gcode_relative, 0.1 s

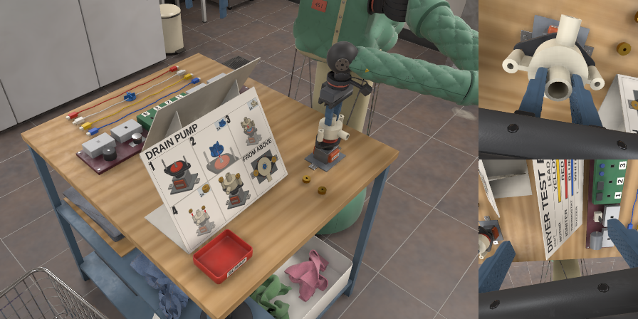R 751 -116 468, 0 0 -100, 0 -100 0, 110. L 617 251 160, 0 -1 -100, 99 -16 0, 27. Base. Camera 1681 646 948, -62 -43 -65, -57 82 0

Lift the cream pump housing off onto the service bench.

T1 G91 G1 X-0.4 Y-0.3 Z0.2
T2 G91 G1 X0.9 Y0.1 Z12.6 A0.0 B0.0 C0.0 S0.0
